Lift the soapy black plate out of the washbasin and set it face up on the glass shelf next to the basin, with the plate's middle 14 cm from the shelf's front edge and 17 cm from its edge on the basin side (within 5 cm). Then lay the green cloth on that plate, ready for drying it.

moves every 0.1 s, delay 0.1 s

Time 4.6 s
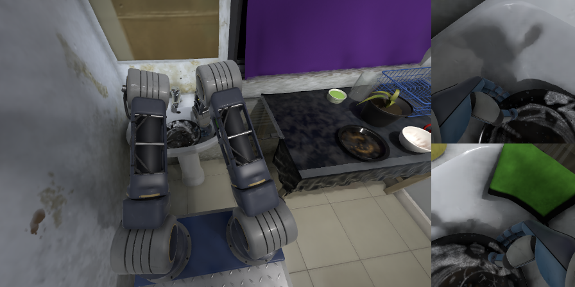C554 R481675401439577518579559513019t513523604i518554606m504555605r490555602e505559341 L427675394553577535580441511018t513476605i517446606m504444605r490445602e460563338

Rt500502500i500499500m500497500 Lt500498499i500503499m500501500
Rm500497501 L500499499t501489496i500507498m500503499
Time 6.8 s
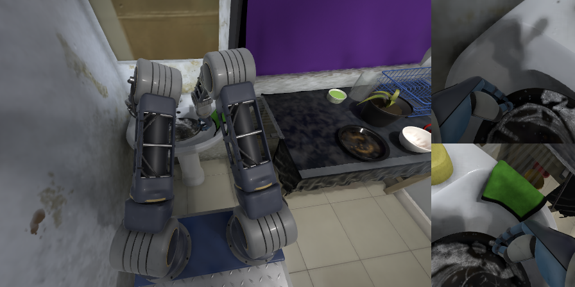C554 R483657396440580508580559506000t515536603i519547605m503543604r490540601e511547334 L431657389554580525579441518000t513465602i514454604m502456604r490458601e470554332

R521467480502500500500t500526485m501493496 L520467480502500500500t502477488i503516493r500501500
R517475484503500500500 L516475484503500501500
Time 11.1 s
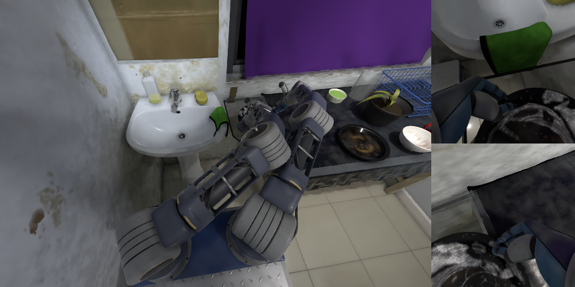C554 R586667436429571502560558555000t514533604i517548605m502544605r490541602e580595345 L541667407526570566574442533000t513467603i516453604m506455605r490459602e536584311

R504494502t500498499i500504500m499505500r500505500 L495493496t500503500i500496500m501496500r500495500
R505491504t499493500i500508500m500508500r500512501 L494491496t500505500i500493500m500493500r500492500
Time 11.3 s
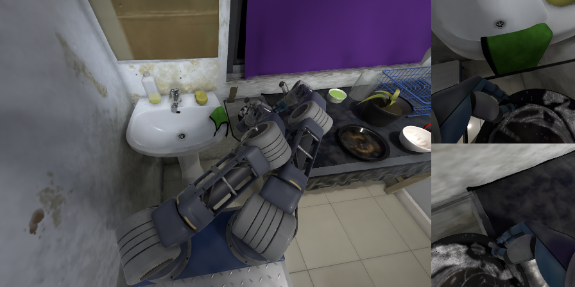C554 R587666436429571502560558555003t513532604i517549605m503545604r490542602e580596345 L541666406525571566574442534003t513468603i516452604m506454605r490458602e536583311

R505490504r500510500 L493490496t499506501i501493501r500493500
R503493502t499495501i500502500m501505501r500508500 Li501497501m499496500r500492500
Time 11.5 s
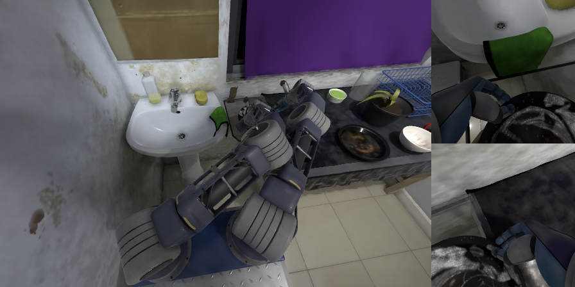C554 R588665438429571502560558555008t513530603i517552605m502549604r490547602e579598346 L539665406525571566574442534008t513470603i517449604m506450605r490454602e536581310

Rm501502501 L498497498m498498500
Rt500499501
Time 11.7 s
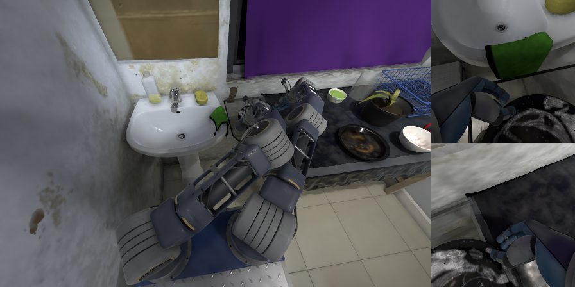C554 R589664438429571502560558555016t513526604i517556605m503553605r490553602e578599346 L538663405526570566574442534015t513474604i517445605m506447605r490449602e535580310

hold
hold
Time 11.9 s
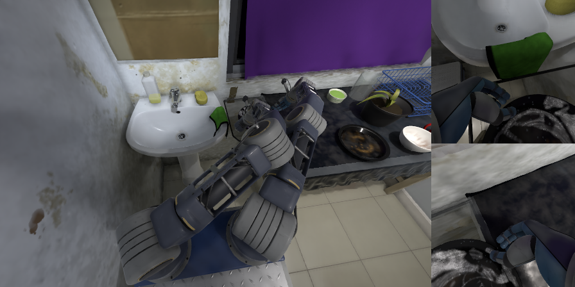C554 R589664438429571502560558555017t512525604i517555605m503554605r490555602e578600346 L538663405525571566574442534016t512475604i518446605m504446605r490446602e535580309

hold
R499498498
R498498498 L499499500
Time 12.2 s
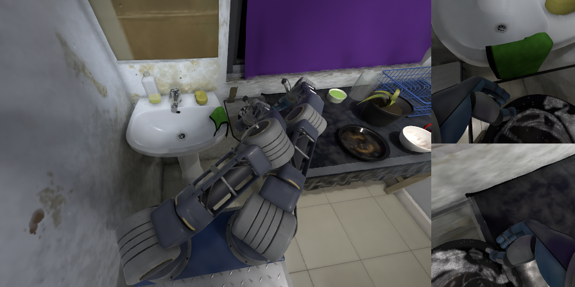C554 R589664438429571502560558555017t512525605i517555605m503554605r490555602e578600346 L538663405525571566574442534017t512475604i518446605m504446605r490446602e535580309

hold
L499499499
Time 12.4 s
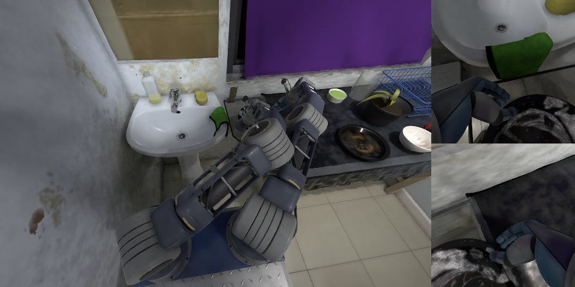C554 R588663438429571503560558555017t512525605i517555605m503554605r490555602e578599346 L538663405525571566574442534017t512475604i518446605m504446605r490446602e535580310

hold
hold
R499491498501498498500t500498500i500501501m500502500r500502500 L499488497t500502500i500498500m499498500r500498500
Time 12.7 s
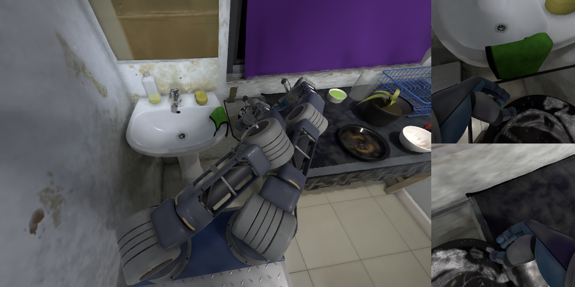C554 R588663438429571503560558555017t512525605i517555605m503554605r490555602e579598346 L538663405525571566574442534017t512475604i518446605m504446605r490446602e535580310

R499481497502495497500t500495500i500505501m500505500r500505500 L500476495t500505500i500495500m499495500r500495500
R500471496504492495500 L500463492
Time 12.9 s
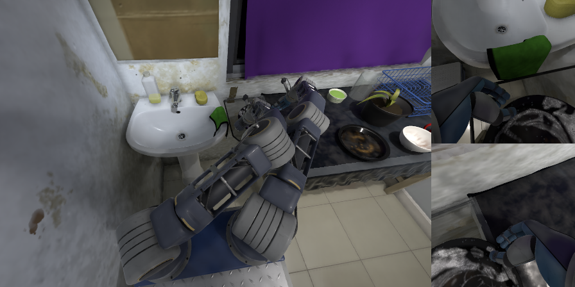C554 R588661438431572502560556557018t512524605i517555605m503555605r490556602e579597346 L538660405526570566574442533018t512476604i518445605m503445605r490445602e535578309

R499467496504489493500t500495500i500504500m500505500r500504500 L499456491t500506500i500494500m500494500r500494500e493469489
R493465494505487492500t500495500i500504500m500505500r500504500 L494454489t500505500r500495500
